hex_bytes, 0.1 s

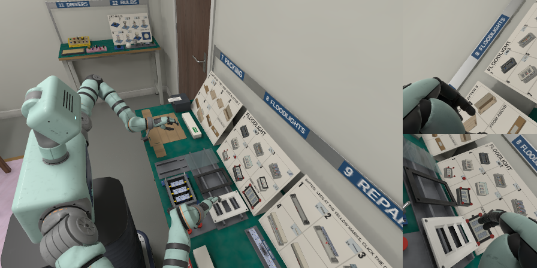R 54 812 432, 20 97 10, 64 -21 74, 81, tips 13 -28 92, 18 107 92, 3 107 94. L -112 752 888, 71 65 29, -66 75 -7, 17, tips 13 -19 104, 13 -60 106, 5 -36 62. Base. Camera 920, 3 67 74, 100 -4 0

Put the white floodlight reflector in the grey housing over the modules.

7F18628228138257190008008148078007F47FD800800800800800800800800800CB1800800800800800800800800800800800800
